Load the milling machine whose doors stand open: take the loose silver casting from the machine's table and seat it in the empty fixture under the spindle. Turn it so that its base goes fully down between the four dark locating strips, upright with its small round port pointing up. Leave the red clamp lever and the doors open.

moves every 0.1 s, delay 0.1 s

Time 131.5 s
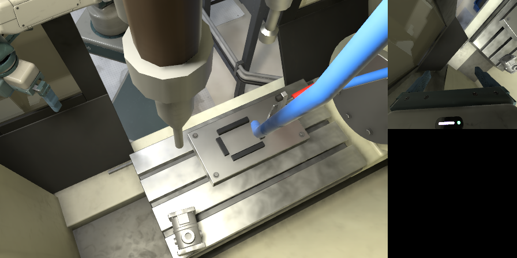C565 R411655341500600500595501467110e465621406

hold
R500500499
R502503496499502500500
R506507490497504499500
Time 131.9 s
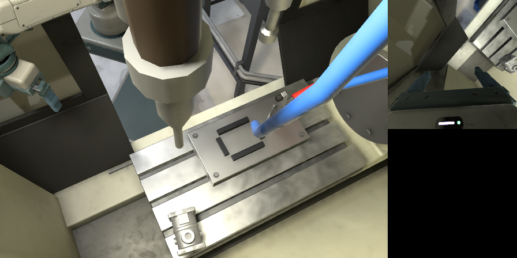C565 R411655341500600500595501467110e465621406

R512511482495506499500e504502500
R517514475493509498500e505502501
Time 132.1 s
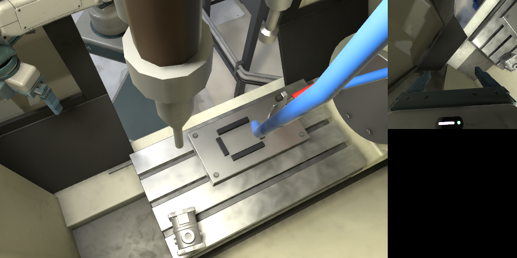C565 R412656339500600499594500465110e465622406

R522517469490512496500e507504501
R528521463489515494500e509506500
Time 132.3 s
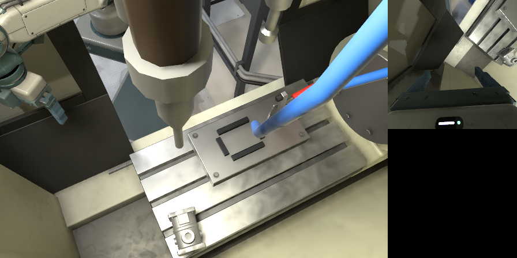C565 R416659334501600494591497459110e466622406

R534524459488518492500e511507500
R541525455487521489500e512508501
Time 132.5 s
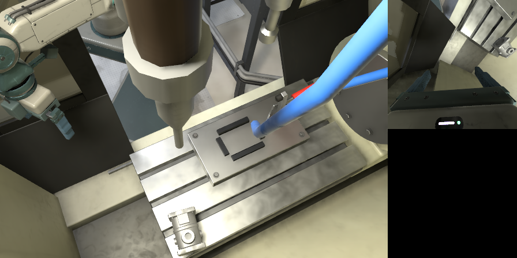C565 R421663327504599486586490451110e468623406

R546526454486524486500e514510502
R551525455487527483500e515510502
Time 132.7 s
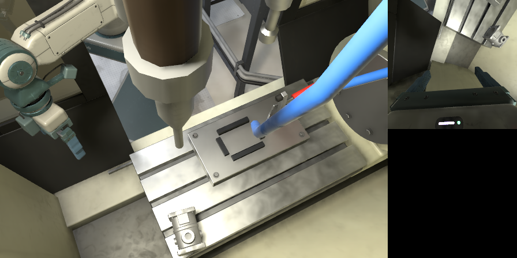C565 R429669318508597477577479440110e470625406

R555526456488529479500e516510503
R558525458489531475500e515510503
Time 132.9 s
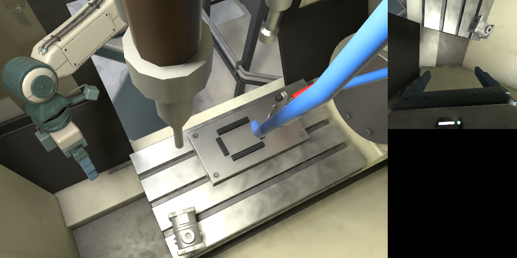C565 R439674309513593466562465429110e473627406

R558525462491533472500e516511504
R556524467493534470500e517512505
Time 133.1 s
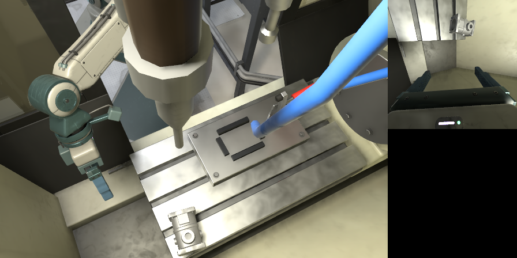C565 R451679300520587455538451421110e476630406

R554523472496534468500e517512506
R549523477498534467500e515511505
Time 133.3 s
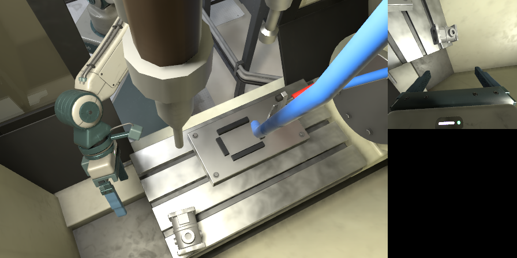C565 R463685293525580446507443418110e479632407

R545523482500534467500e515510506
R539523486501532468500e514510506
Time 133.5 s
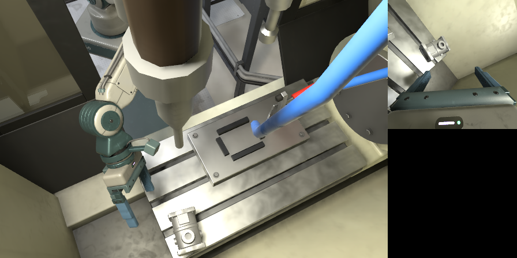C565 R470688289528575440482443420110e482635407

R534522491502530469500
R528522494503528471500
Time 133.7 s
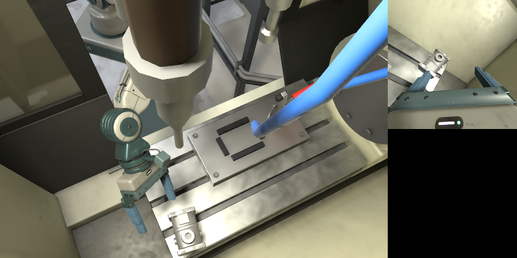C565 R481694285529567432445453431110e485637409

R523521497503525474500
R518519500503522478500
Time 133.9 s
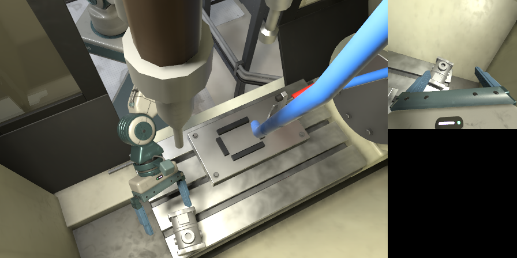C565 R487699283528562427424469444110e488639410

R514517501503518481500
R511513502502514485500
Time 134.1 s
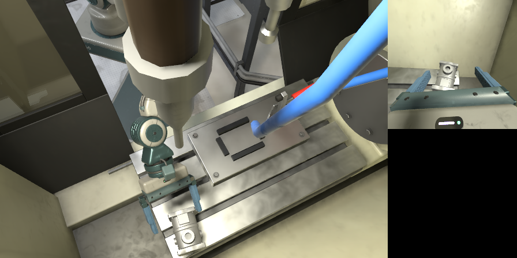C565 R491703283526559424411483457110e490641411

R506510501502510490500
R503506501501506494500
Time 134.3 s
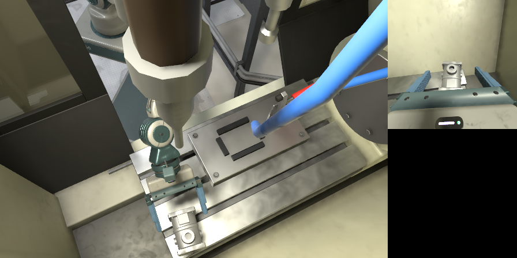C565 R493706284524558422406495467110e491641411

hold
hold
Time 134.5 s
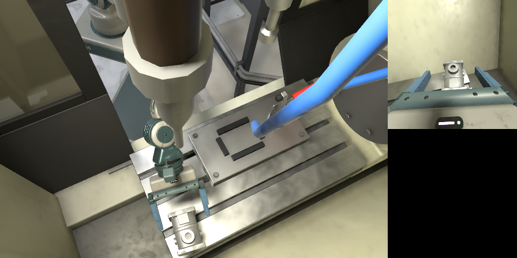C565 R494708284523557421404500471110e491642411

hold
R501507497500500500482
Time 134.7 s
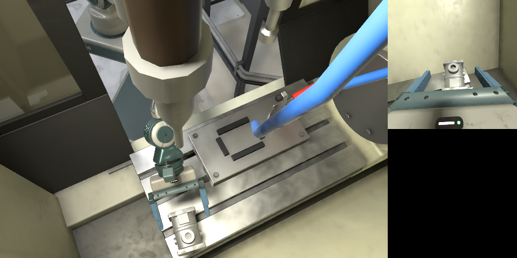C565 R494708284523557421404500472110e492642412

R501514494
R502522491501501500500
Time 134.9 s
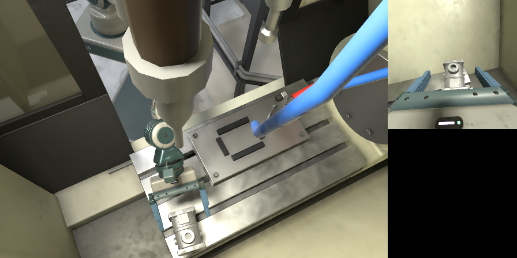C565 R494710283523557421404500472095e492643411

R502524490
R503527490
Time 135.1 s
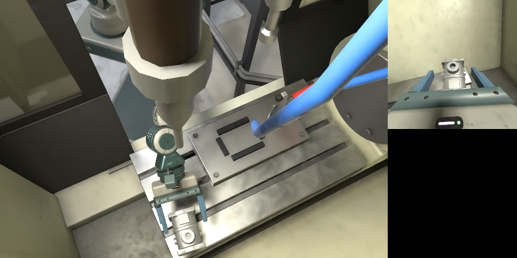C565 R495714281523558422404500473092e492646409

R503527489
R503524490
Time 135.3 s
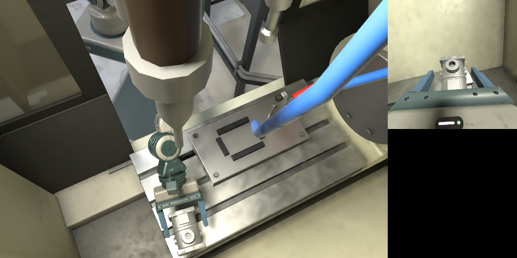C565 R495718280522558422404500473092e492650407

R502519492
R502513494
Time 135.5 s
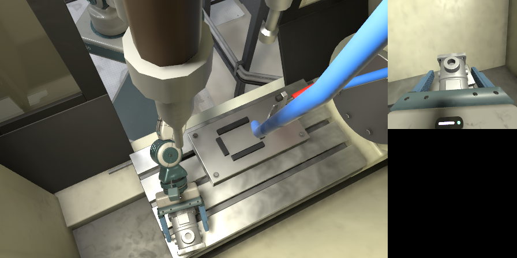C565 R496725277523558422404500473092e492655404

R501509495
hold
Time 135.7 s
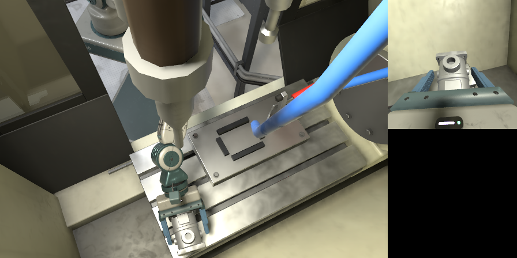C565 R496727276523558422404500473092e492658403

R500501500
hold
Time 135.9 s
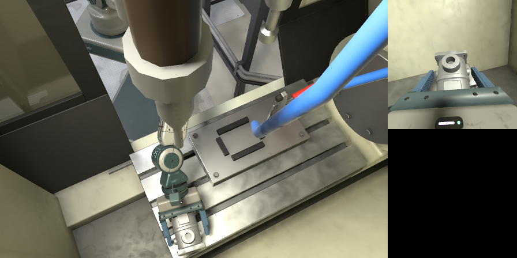C565 R496728275522558422404500473092e492659402

hold
R500500500500500500460
R500500500500500500460
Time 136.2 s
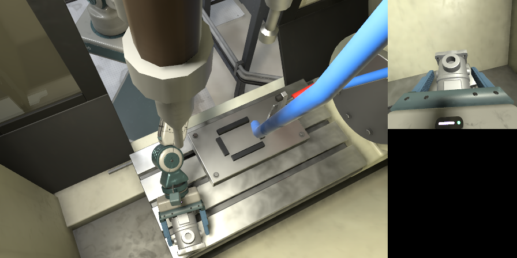C565 R496728275523558422404500473092e492659402

R500500500500500500460
R500500500500500500490
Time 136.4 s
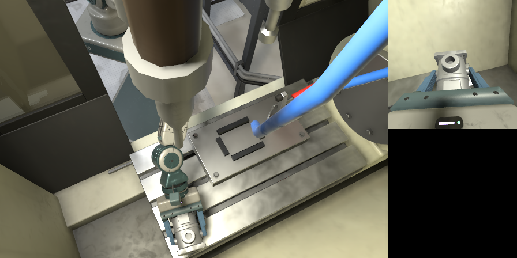C565 R496728275522558421404500473078e492659402

R500498500500500500490
R500490500500500500490
R500479501
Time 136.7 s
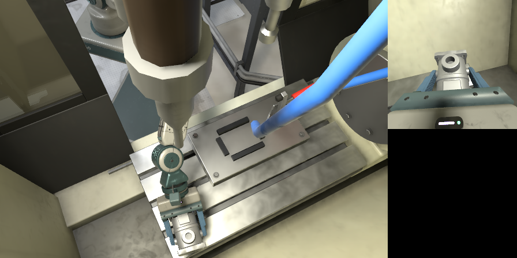C565 R496728275522558422404500473078e492659402

R501463502499498500500
R503455508499494500500
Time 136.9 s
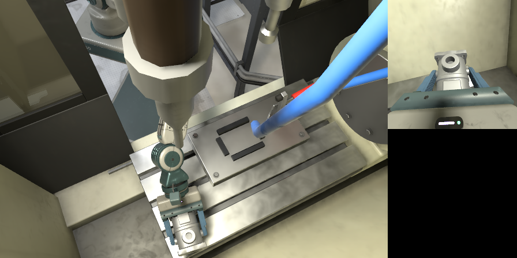C565 R497723275523558422404500472078e491657403

R512455519500485500500
R521462532500476500500
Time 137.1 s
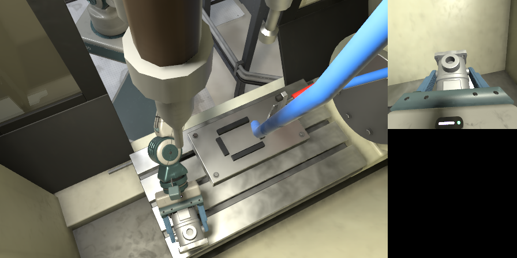C565 R498714277527558423406500467078e490651404

R527473541500470500500
R529484545500468500500
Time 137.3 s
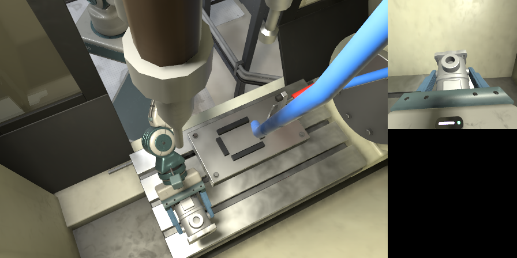C565 R502709282537558428411500454078e489644407

R529492546500466500500
R528496545499466500500
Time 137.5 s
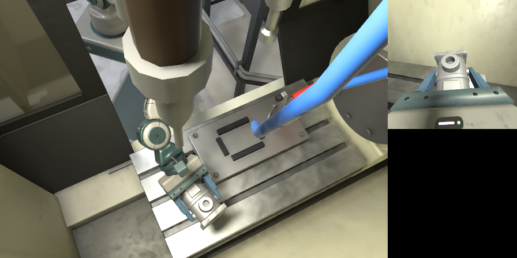C565 R509705294556558441427500431078e488639410

R525497544499466500500
R525499545500466500500e491497493
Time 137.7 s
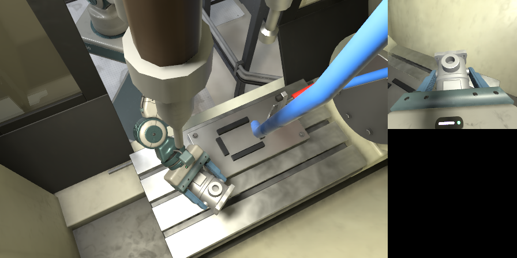C565 R515705303568558456446500416078e487637410

R524500545500466500500e494501493
R524501545500466500500e504512494
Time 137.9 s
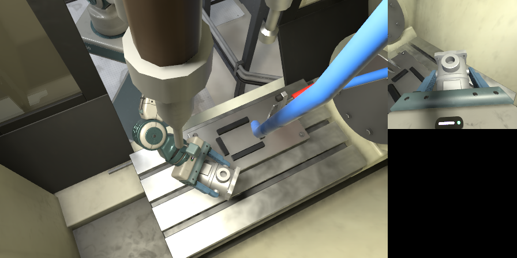C565 R519705309575558469462500408078e485637409

R524502547500466500500e508516496
R525504550500466500500e507514497
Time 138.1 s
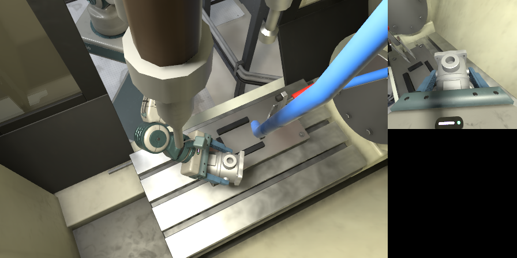C565 R525705321581558492491500400078e486638408

R525505552500468500500e507511499
R524507551501470500500e509510502
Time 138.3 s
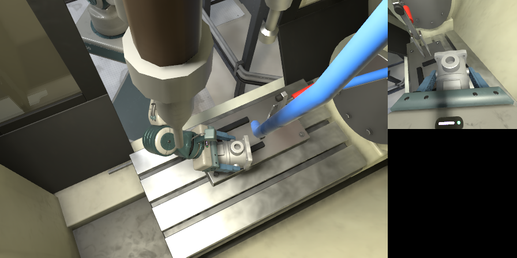C565 R530706331580558511514500401078e487641407

R523509545501477500500e511508506
R519510537500484499500e511505508
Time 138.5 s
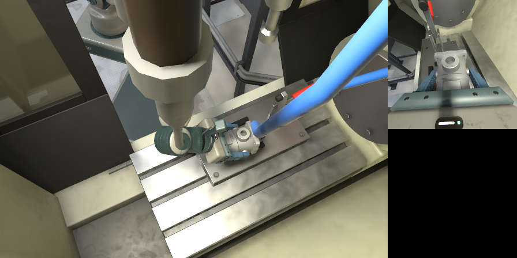C565 R534707339577559524529500404078e489643408

R513511526500492499500e510504509
R507510515500497500500e507503506
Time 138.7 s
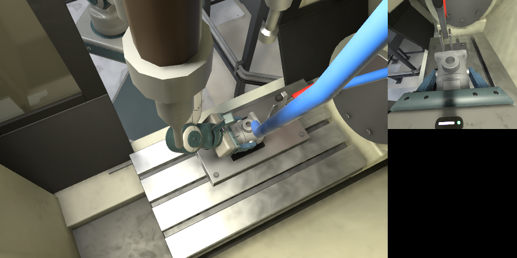C565 R539710348574558534542500409078e491644410

R502506506e503502502
hold
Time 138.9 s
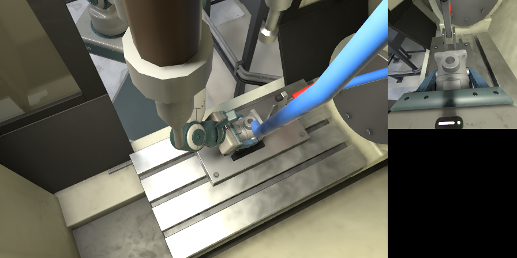C565 R540713350573558535543500410078e493645411

hold
hold
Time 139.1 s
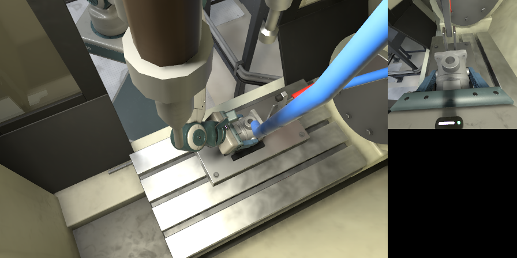C565 R540713350573558535543500410078e493645411

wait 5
R500499501
R500500502501500499500
R501502502
